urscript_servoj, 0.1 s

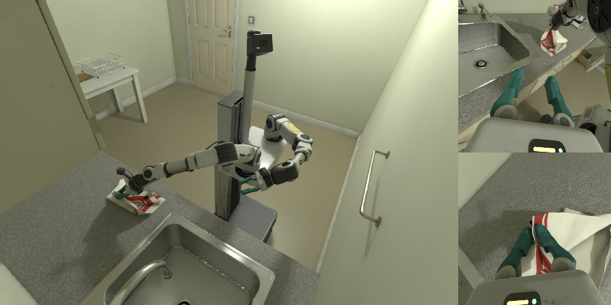R joints 84 50 -57 87 87 16 131, -306 -685 1023, -60 -57 -56, -69 72 0, 3. L joints -32 85 103 59 143 -59 -56, 155 -417 1113, -72 -60 -35, -65 76 4, 36. Torso joints 622. Camera 415 -995 1837, -38 66 -65, 85 52 3
servoj([1.4648, 0.8737, -0.9986, 1.5239, 1.5115, 0.2821, 2.2922]) # right
rq_move(245) # right
servoj([-0.5649, 1.4749, 1.8000, 1.0267, 2.5000, -1.0231, -0.9794]) # left
rq_move(128) # left
set_torso([0.622])

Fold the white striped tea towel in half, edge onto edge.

servoj([1.5229, 1.0405, -1.0523, 1.2860, 1.3647, 0.3742, 2.5806]) # right
rq_move(242) # right
servoj([-0.5649, 1.4731, 1.8011, 1.0261, 2.5009, -1.0253, -0.9785]) # left
set_torso([0.621])
